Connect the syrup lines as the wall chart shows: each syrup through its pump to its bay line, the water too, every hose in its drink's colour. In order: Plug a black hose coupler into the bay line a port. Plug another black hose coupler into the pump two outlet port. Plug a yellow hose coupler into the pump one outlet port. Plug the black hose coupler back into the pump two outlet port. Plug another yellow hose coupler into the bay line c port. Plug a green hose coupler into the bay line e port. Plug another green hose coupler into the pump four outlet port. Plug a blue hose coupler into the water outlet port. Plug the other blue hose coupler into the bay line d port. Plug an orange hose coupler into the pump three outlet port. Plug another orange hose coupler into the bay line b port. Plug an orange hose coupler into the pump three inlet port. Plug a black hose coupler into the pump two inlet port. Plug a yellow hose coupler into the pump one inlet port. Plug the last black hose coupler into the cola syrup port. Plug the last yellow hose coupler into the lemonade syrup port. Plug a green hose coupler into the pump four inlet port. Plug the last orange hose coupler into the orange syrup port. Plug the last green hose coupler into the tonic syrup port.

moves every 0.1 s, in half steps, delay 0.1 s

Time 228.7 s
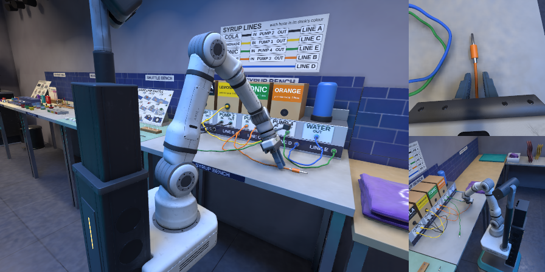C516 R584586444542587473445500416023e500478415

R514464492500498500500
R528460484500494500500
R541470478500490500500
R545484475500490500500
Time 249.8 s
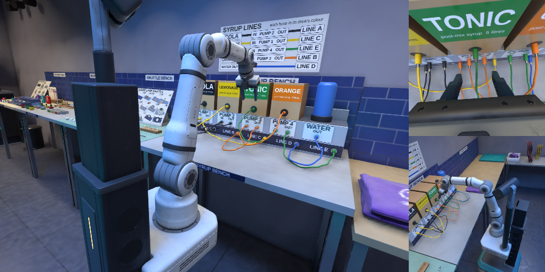C516 R560522520527587541583500445059e492478418

R449458424
R449458424
R449458424
R456460433
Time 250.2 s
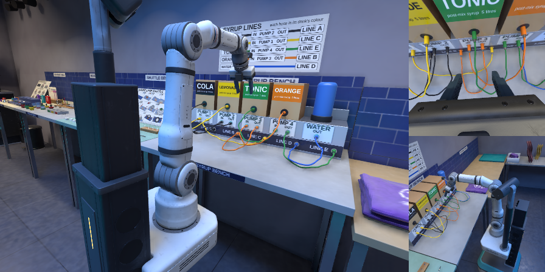C516 R548512502527587542583500445059e479475399

R463468444
R473478459
R481484473
R491492488
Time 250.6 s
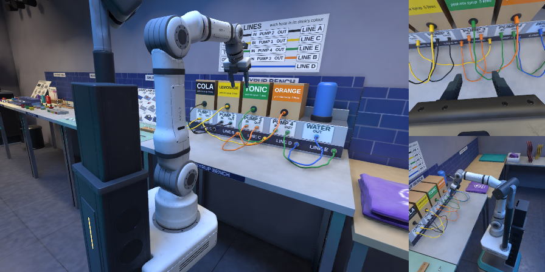C516 R540506491527587541583500445059e473475390

hold
R500500500
hold
hold
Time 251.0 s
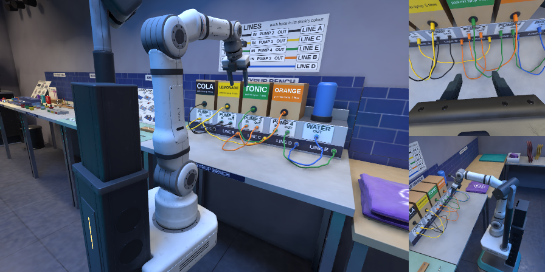C516 R540505490527587541583500445059e473475390

hold
hold
hold
hold
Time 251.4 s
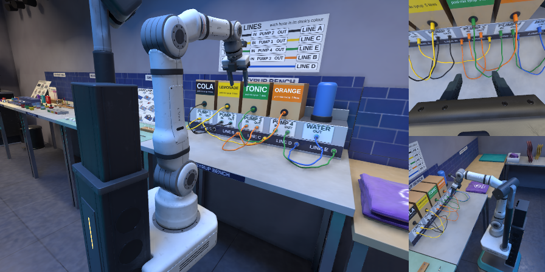C516 R540505490527587541583500445059e473475390

hold
hold
hold
hold
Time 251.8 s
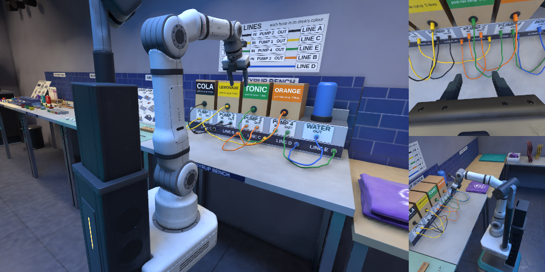C516 R540505490527587541583500445059e473475390

done
